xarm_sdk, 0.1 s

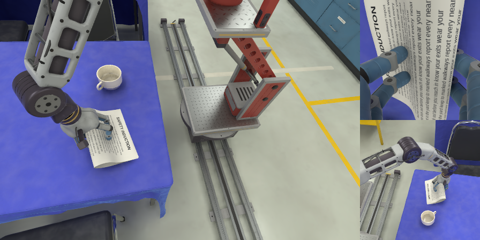R 675 411 788, -27 -7 -96, 93 23 -28, 27, tips 18 -22 146, 18 22 146, -18 22 146, -18 -21 146. Base. Camera 556 731 1377, -22 -49 -84, -97 20 14
arm.set_servo_cartesian([675.4, 410.9, 787.6, -163.7, 0.0, 104.0])
arm.set_gripper_position(185)
arm.move_thumb(18.4, -21.8, 146.2)
arm.move_index(18.4, 21.7, 146.1)
arm.move_middle(-18.4, 21.7, 146.2)
arm.move_ring(-18.4, -21.0, 146.2)
base.move(0.0, 0.0, 0.0)

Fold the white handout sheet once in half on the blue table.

arm.set_servo_cartesian([696.7, 416.0, 810.3, -170.2, 0.0, 104.0])
arm.set_gripper_position(78)
arm.move_thumb(18.4, -15.8, 145.2)
arm.move_index(18.4, 12.7, 144.1)
arm.move_middle(-18.4, 12.7, 144.2)
arm.move_ring(-18.4, -12.0, 144.2)
base.move(0.1, -0.3, 0.0)
